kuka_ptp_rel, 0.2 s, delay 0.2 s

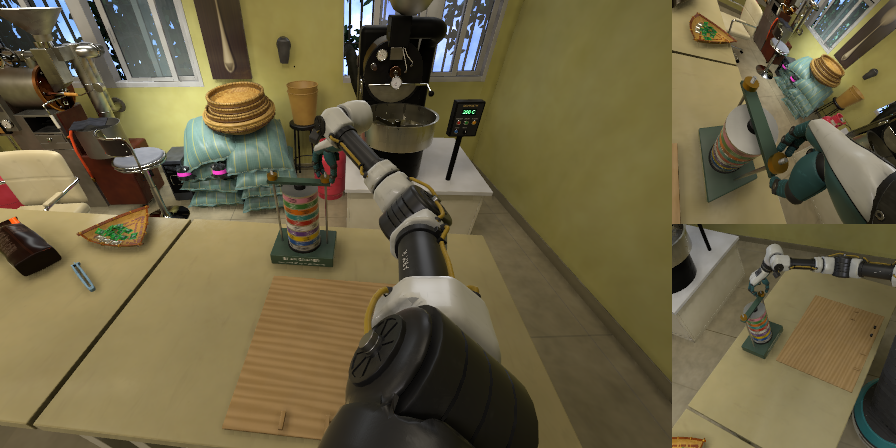R joints 32 69 63 58 -72 -3, 416 -738 325, -1 0 -100, 91 -42 -1, 37, tips 14 20 124, 24 72 125, 6 73 125, -10 40 63, -21 38 57. Torso joints 453. Base. Head -62 38. Camera 30 -83 748, 37 -69 -63, -88 -47 0

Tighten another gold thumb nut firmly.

PTP_REL {A1 0.20, A2 -0.05, A3 -0.16, A4 0.03, A5 -0.14, A6 -0.26}
GRIP(37.5)
SET_ring({ring_x 0.0, ring_y 0.1, ring_z 1.0})
